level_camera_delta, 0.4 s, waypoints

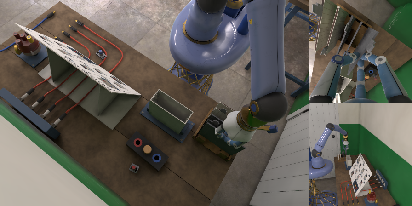R 281 665 189, 0 100 0, -59 0 -81, 0, tips 0 -10 146, 6 4 145, -5 4 146. Base. Camera 1629, 6 91 41, 100 -7 0

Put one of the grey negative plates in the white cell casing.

R499396500500500500519t500520488i476485481m523485480 B500500500
